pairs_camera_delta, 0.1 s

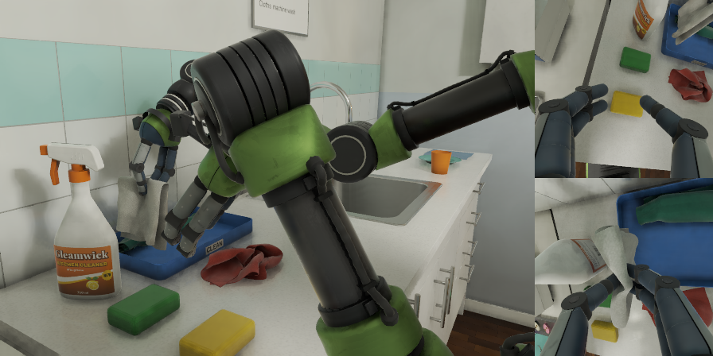R -233 18 827, -26 96 9, 50 6 87, 0, tips 0 -8 146, 12 4 148, -12 4 147. L -85 62 516, -46 71 54, 43 -35 83, 40, tips 0 29 146, 12 -28 146, -12 -28 147. Base. Camera 381, 1 -97 -24

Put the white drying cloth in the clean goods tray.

R: position x=-1 y=+12 z=+6 rotation rx=-0.3 ry=-0.6 rz=+0.2 thumb thumb_x=+0 thumb_y=+16 thumb_z=-8 index index_x=+0 index_y=-13 index_z=-6 middle middle_x=+0 middle_y=-13 middle_z=-6 | L: position x=+0 y=+0 z=+0 grip=+1 thumb thumb_x=+0 thumb_y=+0 thumb_z=+0 index index_x=+0 index_y=+0 index_z=+0 middle middle_x=+0 middle_y=+0 middle_z=+0 | base forward=+0 left=+0 turn_left=+0.0
